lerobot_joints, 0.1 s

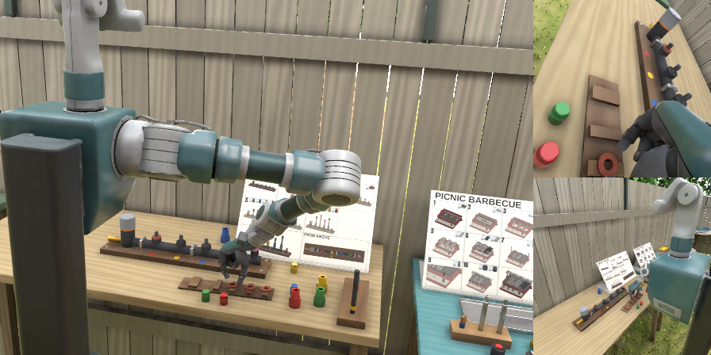R joints 71 74 -111 110 104 -25 -53, 389 -221 41, 0 0 -100, 37 93 0, 17, tips 16 24 124, 15 70 125, 6 43 74, -10 40 66, -22 39 60. Torso joints 820. Base. Camera -869 -568 745, 93 20 -30, 22 -97 5
{"j1.pos": 70.9, "j2.pos": 73.8, "j3.pos": -111.5, "j4.pos": 109.9, "j5.pos": 104.0, "j6.pos": -25.2, "j7.pos": -53.0, "grip.pos": 18, "thumb_x.pos": 15.5, "thumb_y.pos": 24.1, "thumb_z.pos": 124.4, "index_x.pos": 15.1, "index_y.pos": 69.7, "index_z.pos": 125.1, "middle_x.pos": 6.5, "middle_y.pos": 43.2, "middle_z.pos": 74.0, "ring_x.pos": -10.3, "ring_y.pos": 40.0, "ring_z.pos": 65.6, "little_x.pos": -21.7, "little_y.pos": 39.2, "little_z.pos": 59.6, "t1.pos": 819.5, "forward.pos": 0.0, "left.pos": 0.0, "turn_left.pos": 0.0}

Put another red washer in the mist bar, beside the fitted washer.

{"j1.pos": 70.5, "j2.pos": 73.7, "j3.pos": -111.7, "j4.pos": 109.9, "j5.pos": 103.5, "j6.pos": -24.5, "j7.pos": -52.7, "grip.pos": 18, "thumb_x.pos": 15.4, "thumb_y.pos": 24.2, "thumb_z.pos": 124.4, "index_x.pos": 15.1, "index_y.pos": 68.9, "index_z.pos": 125.1, "middle_x.pos": 6.4, "middle_y.pos": 43.2, "middle_z.pos": 74.1, "ring_x.pos": -10.3, "ring_y.pos": 40.0, "ring_z.pos": 65.8, "little_x.pos": -21.5, "little_y.pos": 39.2, "little_z.pos": 59.7, "t1.pos": 819.5, "forward.pos": 0.0, "left.pos": 0.1, "turn_left.pos": 0.0}
